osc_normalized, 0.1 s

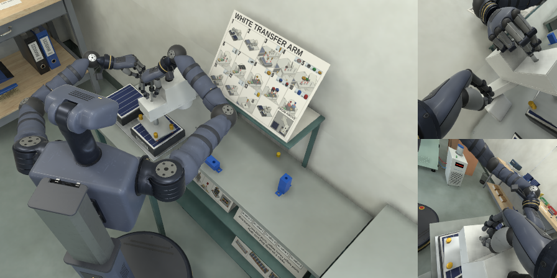R 525 -6 1014, -10 6 -99, -20 98 8, 12, tips 12 34 124, 23 61 126, 6 62 125, -10 40 66, -22 39 60. L 652 82 988, 20 -48 -85, -31 79 -52, 0, tips 11 -40 124, 23 -48 125, 6 -51 125, -10 -41 61, -22 -40 55. Base. Camera -496 -497 2101, 61 15 -78, 22 -98 -2

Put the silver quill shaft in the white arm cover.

[0.000, 0.000, 0.000, 0.000, 0.000, 0.000, 0.41, 0.004, -0.015, -0.005, 0.000, 0.000, 0.000, 0.000, 0.000, 0.000, 0.000, 0.000, 0.000, 0.000, 0.000, 0.000, 0.000, 0.000, 0.000, 0.000, 0.000, 0.000, 1.00, 0.000, 0.000, 0.000, 0.000, 0.000, 0.000, 0.000, 0.000, 0.000, 0.000, 0.000, 0.000, 0.000, 0.000, 0.000, 0.000, 0.000, 0.000]
